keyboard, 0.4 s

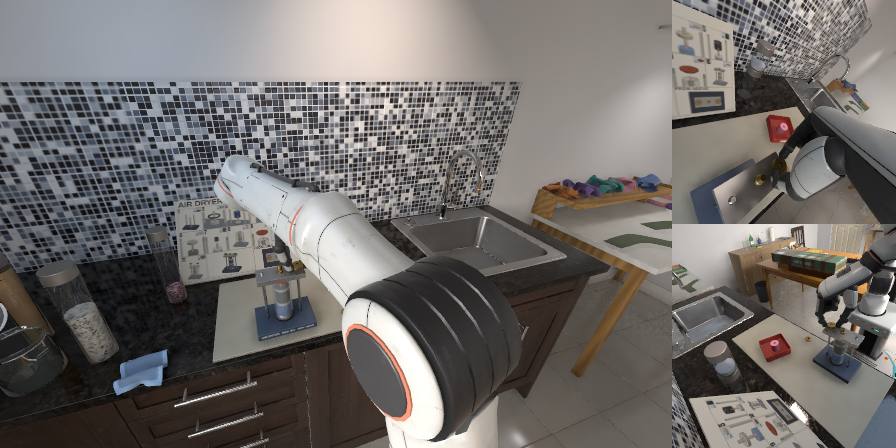R -103 424 603, 0 100 0, 62 0 78, 12, tips 22 43 176, 22 89 178, 10 64 88, -14 61 79, -31 60 72. Camera 618, 0 46 89, 100 0 0

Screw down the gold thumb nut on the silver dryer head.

> z2 thumb -2 -9 1 index 0 9 2
